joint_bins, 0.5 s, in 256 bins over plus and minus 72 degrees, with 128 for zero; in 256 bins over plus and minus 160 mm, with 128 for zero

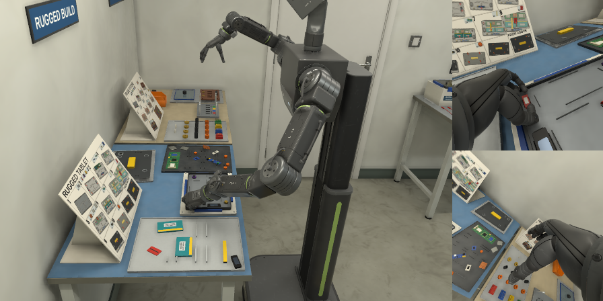R joints -60 80 87 125 85 -81 25, 394 -410 464, 0 0 -100, 100 0 0, 81, tips 13 -10 103, 18 89 104, 3 89 105, -11 90 102, -24 88 86. L joints 33 42 -79 88 8 -22 93, 470 108 23, -1 -49 -87, -100 2 0, 17, tips 13 -19 91, 15 -60 92, 5 -37 55, -8 -35 48, -19 -34 44. Torso joints 870. Base. Camera 434 1302 875, -6 -89 -46, -100 5 3

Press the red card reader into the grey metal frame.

128 128 128 128 128 128 128 255 128 128 128 128 128 128 128 128 128 128 128 128 128 128 128 133 126 123 133 128 106 122 24 129 123 128 128 135 127 128 128 132 128 129 132 129 129 131 128 128 128 128
